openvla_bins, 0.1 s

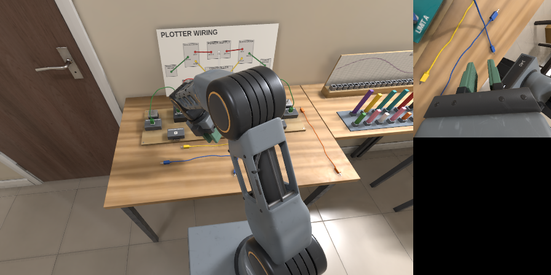R 25 -1 728, 50 66 56, 74 1 -67, 24. Base. Head -7 52. Camera 692, 0 -62 -78

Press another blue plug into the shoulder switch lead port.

143 140 121 125 103 144 64 128 128 128 128 128
